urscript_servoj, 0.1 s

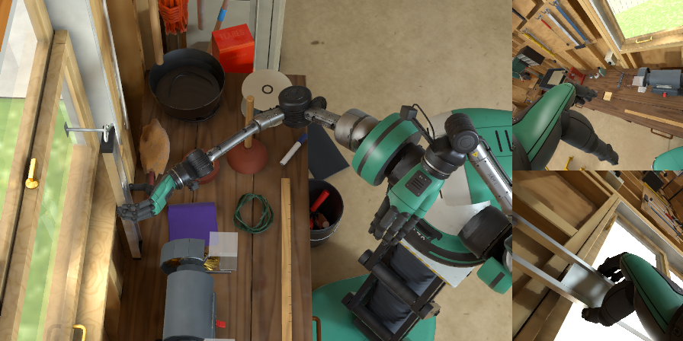R joints -6 68 11 92 40 -10 -62, 566 -598 350, 71 -70 -6, 70 72 -5, 56, tips 16 9 125, 21 80 125, 4 79 125, -13 79 121, -27 77 109. L joints 156 6 -82 54 108 -115 54, 299 -15 780, 0 0 -100, -100 0 0, 96, tips 15 12 123, 21 -106 124, 4 -106 125, -13 -107 122, -28 -104 102. Torso joints 430. Camera 971 215 2050, -37 -33 -87, -72 70 4
servoj([-0.1108, 1.1948, 0.1971, 1.6031, 0.6971, -0.1783, -1.0768]) # right
rq_move(107) # right
set_thumb([0.016, 0.009, 0.125]) # right
set_index([0.021, 0.080, 0.125]) # right
set_middle([0.004, 0.079, 0.125]) # right
set_ring([-0.013, 0.079, 0.121]) # right
set_little([-0.027, 0.077, 0.109]) # right
servoj([2.7239, 0.1029, -1.4262, 0.9383, 1.8895, -2.0098, 0.9445]) # left
rq_move(0) # left
set_thumb([0.015, 0.012, 0.123]) # left
set_index([0.021, -0.106, 0.124]) # left
set_middle([0.004, -0.106, 0.125]) # left
set_ring([-0.013, -0.107, 0.122]) # left
set_little([-0.028, -0.104, 0.102]) # left
set_torso([0.430])

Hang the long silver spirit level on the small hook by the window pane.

servoj([-0.1116, 1.1911, 0.1971, 1.6033, 0.6927, -0.1698, -1.0803]) # right
rq_move(142) # right
set_thumb([0.015, 0.014, 0.125]) # right
set_index([0.021, 0.077, 0.125]) # right
set_middle([0.004, 0.078, 0.125]) # right
set_little([-0.027, 0.078, 0.109]) # right
servoj([2.7246, 0.1072, -1.4252, 0.9437, 1.8906, -2.0103, 0.9467]) # left
